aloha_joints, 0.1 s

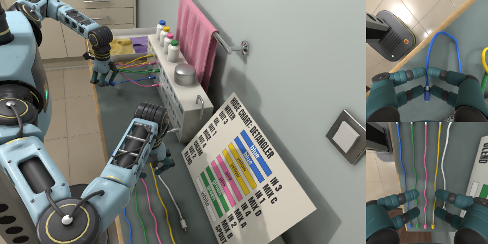R joints 75 76 -79 131 85 -90 55, 362 -261 907, 0 0 -100, 100 0 0, 24, tips 19 -20 109, 19 20 109, -19 20 109, -19 -20 109. L joints 37 80 -55 139 72 -85 -76, 314 265 845, 0 0 -100, 68 74 0, 1, tips 19 8 110, 19 -9 110, -19 -13 109, -19 13 109. Torso joints 659. Base. Camera 224 -723 1590, 31 65 -69, 93 -34 10
[0.654, 1.398, -0.957, 2.424, 1.257, -1.489, -1.321, 0.00, 0.019, 0.008, 0.110, 0.019, -0.009, 0.110, -0.019, -0.013, 0.109, -0.019, 0.013, 0.109, 1.316, 1.319, -1.370, 2.290, 1.490, -1.577, 0.965, 0.22, 0.019, -0.020, 0.109, 0.019, 0.020, 0.109, -0.019, 0.020, 0.109, -0.019, -0.020, 0.109, 0.659, 0.000, 0.000, 0.000]

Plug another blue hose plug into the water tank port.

[0.706, 1.469, -0.884, 2.333, 1.386, -1.499, -1.279, 0.00, 0.019, 0.004, 0.108, 0.019, -0.005, 0.108, -0.019, -0.010, 0.107, -0.019, 0.011, 0.108, 1.316, 1.318, -1.370, 2.290, 1.490, -1.577, 0.966, 0.22, 0.019, -0.020, 0.109, 0.019, 0.021, 0.109, -0.019, 0.021, 0.109, -0.019, -0.021, 0.109, 0.659, 0.000, 0.000, 0.000]
